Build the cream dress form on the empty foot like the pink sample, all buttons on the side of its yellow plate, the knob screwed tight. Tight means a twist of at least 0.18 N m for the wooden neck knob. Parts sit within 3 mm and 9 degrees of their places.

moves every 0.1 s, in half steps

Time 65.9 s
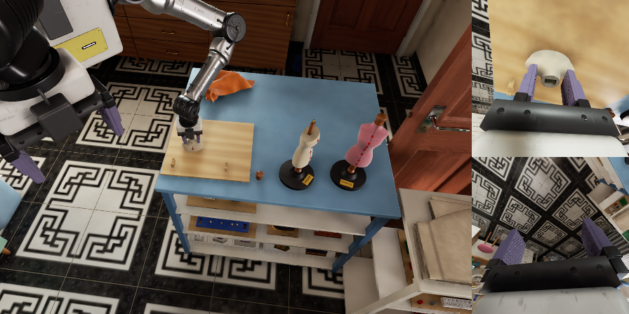C554 R451576312500600500573501569094e378567317 L457744446500600499599500512042e494658508

L500500500
hold
hold
hold
L500488500
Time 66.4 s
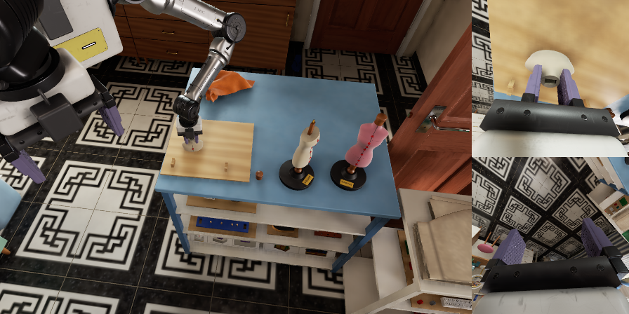C554 R451576312500600500573501569094e378567317 L457744446500600499599500512029e494658508

L499464498
L505438496500498500500
L515418496500496500500
L533414491500492500500
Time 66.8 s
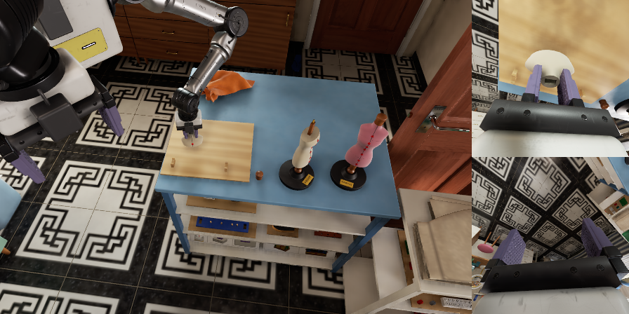C554 R451576312500600500573501569094e378567317 L458733446500600499599500513029e496653510

L552422486500486500500
L567432480500482500500
L573438478500482500500
L565448478500484500500
